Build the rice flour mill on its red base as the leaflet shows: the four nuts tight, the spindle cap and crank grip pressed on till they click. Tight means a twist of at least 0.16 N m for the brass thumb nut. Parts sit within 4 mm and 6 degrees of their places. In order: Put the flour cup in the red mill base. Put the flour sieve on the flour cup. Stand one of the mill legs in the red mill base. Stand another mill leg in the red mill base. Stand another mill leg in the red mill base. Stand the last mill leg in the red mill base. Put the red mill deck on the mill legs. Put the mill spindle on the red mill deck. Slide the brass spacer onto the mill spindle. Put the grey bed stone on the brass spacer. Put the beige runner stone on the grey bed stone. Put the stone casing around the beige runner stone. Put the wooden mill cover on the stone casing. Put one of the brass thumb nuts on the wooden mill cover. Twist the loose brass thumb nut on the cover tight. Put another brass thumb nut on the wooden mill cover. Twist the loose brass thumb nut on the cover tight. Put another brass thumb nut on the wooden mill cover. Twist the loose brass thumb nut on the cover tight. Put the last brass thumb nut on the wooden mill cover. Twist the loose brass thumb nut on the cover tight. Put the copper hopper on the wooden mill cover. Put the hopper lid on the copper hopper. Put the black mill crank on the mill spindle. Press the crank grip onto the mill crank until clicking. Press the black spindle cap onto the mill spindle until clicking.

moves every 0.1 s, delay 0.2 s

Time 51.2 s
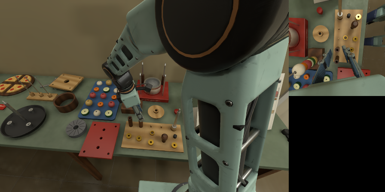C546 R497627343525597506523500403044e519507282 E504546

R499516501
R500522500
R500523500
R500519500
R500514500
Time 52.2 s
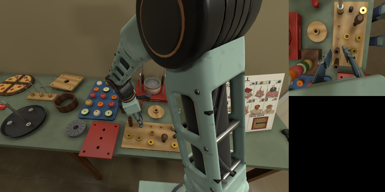C546 R497639344525597506523500403044e514511288 E504546

R500500500
hold
hold
hold
R500499500
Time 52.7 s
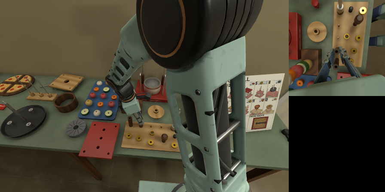C546 R497639343525597505523500403020e514510288 E504546

R500491500
R500483500
R500480500
R500482500
R500489500
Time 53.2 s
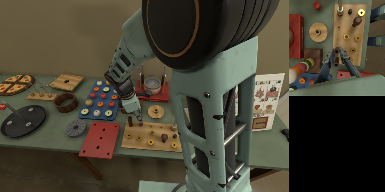C546 R497634343525597506523500403019e515509286 E504546

hold
hold
hold
R500491504500497500500
R500479508500493500500
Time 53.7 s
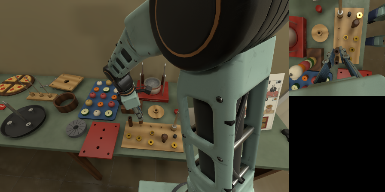C546 R497630343525597505523500403019e517508283 E504546

R500465514500488500500
R500455519500484500500
R499447523500480500500
R499443527500478499500
R499445531500478499500
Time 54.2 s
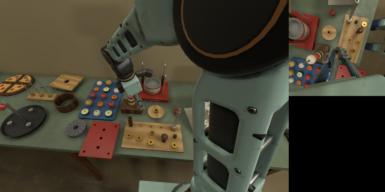C546 R497613350523597511543500410019e522505279 E504546

R500449535500477499500
R500460536500479499500
R499475537501482499500
R499490543501484500500
R499498549501483500500
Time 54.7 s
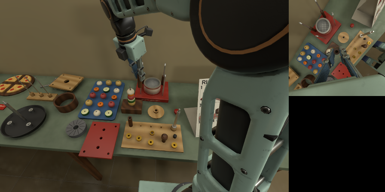C546 R496586368517597519575499434019e525505278 E504546

R500501552501483500500
R499501548501485500500
R499501537501488500500
R499501526501492500500
R500500513501496500500
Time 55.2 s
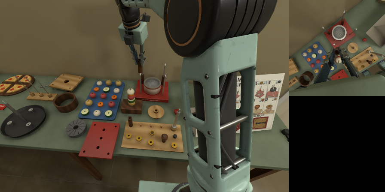C546 R496585393511597523591499459019e522512295 E504546

hold
hold
hold
R500507501
R500514502
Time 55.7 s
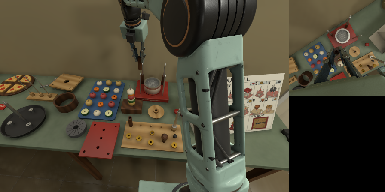C546 R496585398510596524593499464019e521515300 E504546

R500515501
R500513500
R500513500500500501500
R500517500
R500525500
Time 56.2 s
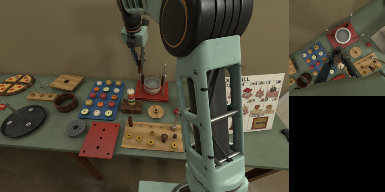C546 R496591399510597524593499464019e521515301 E504546

R500532499
R500535499
R500534499
R500535499
R500536499
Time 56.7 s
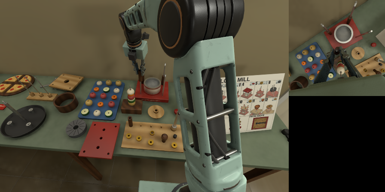C546 R496607399509597524593500464019e520517303 E504546

R499536499
R499535498
R499530499
R500524499
R500518499
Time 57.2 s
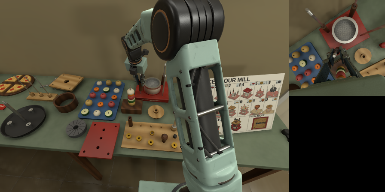C546 R496627398510597524593500464020e518521308 E504546

R500512499
R500506498
hold
hold
R500501499499500500518
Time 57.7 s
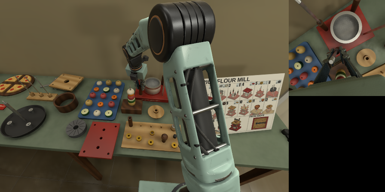C546 R496634399509596525593500464019e517523310 E504546

hold
hold
hold
hold
R500499500
hold
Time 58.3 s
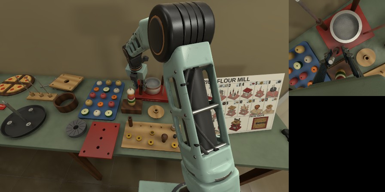C546 R496634398509597524593500464038e517523311 E504546

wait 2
R501490505
R504480511
R506471516
R507465519
R507461520500499500500
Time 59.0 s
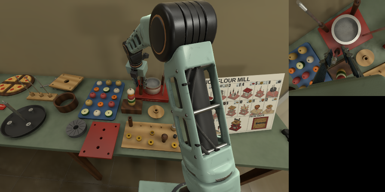C546 R497629401509597524593500464038e518523311 E504546

R506459518
R503453508498496500500
R499448496496492500506
R495450480496490500500
R491459466496489500500
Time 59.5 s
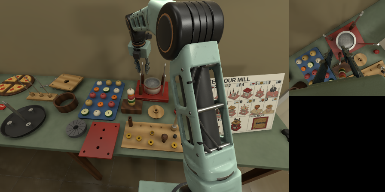C546 R500607409508597523594500467038e521523311 E504546

R488472451495489501500
R485485441494489501500
R485500436494489500500
R484513436494489500500
R485528441494489500500
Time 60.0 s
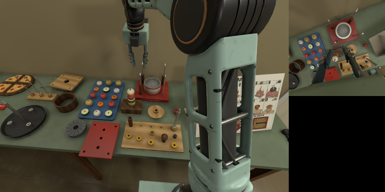C546 R495588388503599516599499488044e525512296 E504546

R486540446494489500500
R489548454494489501500
R490553459494489501500
R493550468495491501500
R494546475495492500500
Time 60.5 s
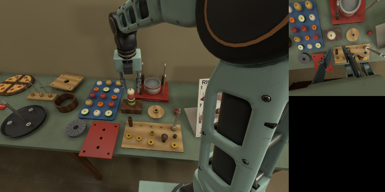C546 R487604357500600507600499509044e527505281 E504546

R496535482496494500500
R497523489498496501500
R499511494
hold
hold
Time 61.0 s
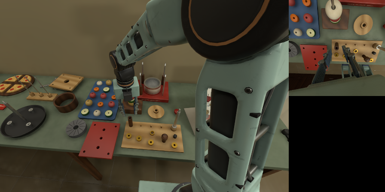C546 R484626345499600500597501523044e525507285 E504546

hold
R499508501500500499500
R499516501
R499521501499500499500
R500522500
R500519500
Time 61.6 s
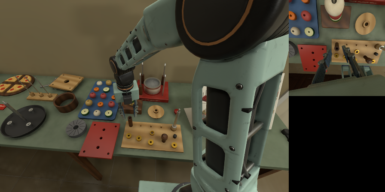C546 R484631345500600500597500523044e524508288 E504546

R500514500
R500507500
hold
hold
R500500500500500500466
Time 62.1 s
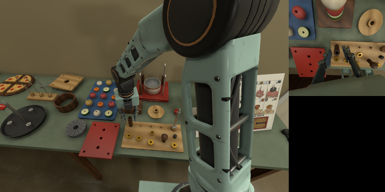C546 R484639345500600499597500523044e522511293 E504546

hold
hold
hold
hold
hold
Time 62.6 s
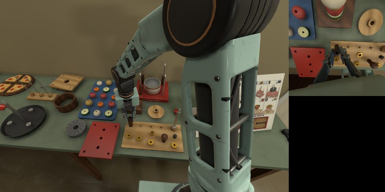C546 R484639345500600499597500523020e522511293 E504546

R500498500
R500491500
R500483500
R500480500
R500482500
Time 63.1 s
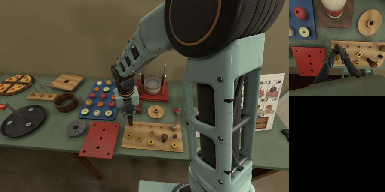C546 R484637345500600499597500523019e522510292 E504546

R500489501
hold
hold
hold
R505495505
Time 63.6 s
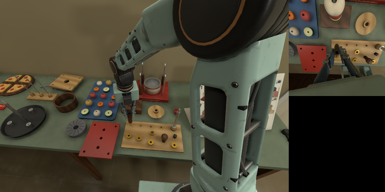C546 R484630345500600499597500523019e524508288 E504546

R511489512
R519482521500501501500
R525477527
R530472533500502500500
R534469537
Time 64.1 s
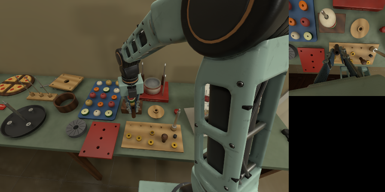C546 R490625351500600500597501522019e526508288 E504546

R535468537501501499500
R536467538501502499500
R535468537
R535468539500502500500
R535468539
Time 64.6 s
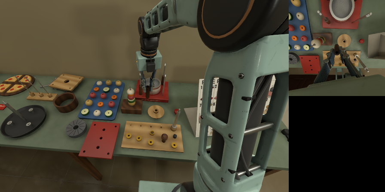C546 R508607371500600500598500519019e531509291 E504546

R534468537501501499500
R531472533501501499500
R525477528
R518484521501501500500
R511490513
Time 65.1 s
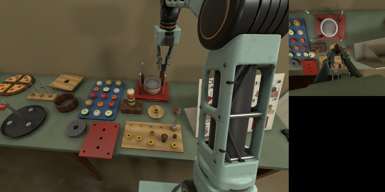C546 R527590390500600500599500517019e536514302 E504546

R505494506
hold
hold
hold
R500507501
R500513501
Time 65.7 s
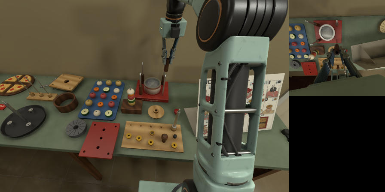C546 R531586395500600501599500516019e538518307 E504546

R501514500
R501512500
R500513500500500500500
R499518500
R500526499
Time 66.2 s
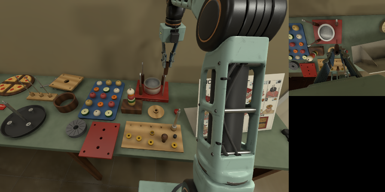C546 R531591395500600501599500516019e538518308 E504546

R500532499e504503504
R500535500
R500535500
R500535499
R500534499
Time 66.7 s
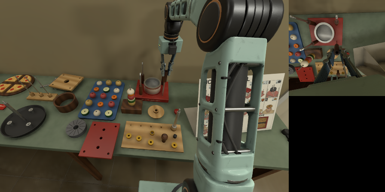C546 R531606395500600501599500516019e539520310 E504546

R500535499
R500535499
R499530499
R499524499
R500517499
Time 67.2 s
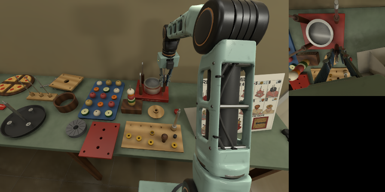C546 R531625395500600501599500516020e539523314 E504546

R500511499
hold
R500501499
hold
hold
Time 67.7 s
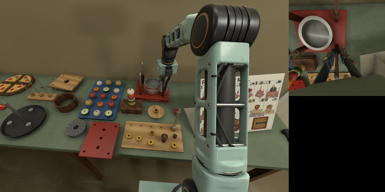C546 R531633395500600501599500516019e539525316 E504546

R500501499499500500518
hold
hold
hold
hold
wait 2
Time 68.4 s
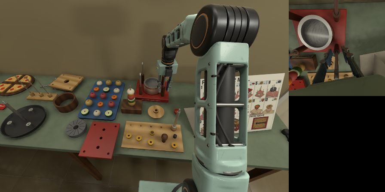C546 R531634395500600500599500516038e539526317 E504546

hold
R499492506
R498483512
R496475517
R496469520
R497463518
R498458512
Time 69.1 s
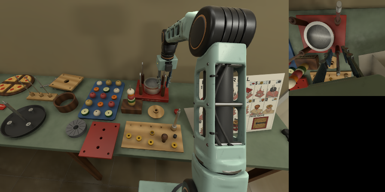C546 R530627400500600500599500516038e538527318 E504546

R499450504
R500443497
R502444490
R503453484
R505470477
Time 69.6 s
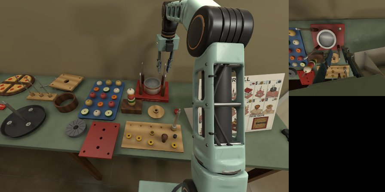C546 R530602404500600501599500516038e537526317 E504546

R506485471
R507494465
R508498463
R507500468
R505500478
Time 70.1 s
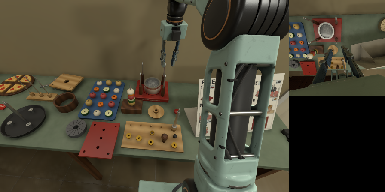C546 R532587390500600501599500516038e539515302 E504546

R502500490
hold
R500500500
hold
hold
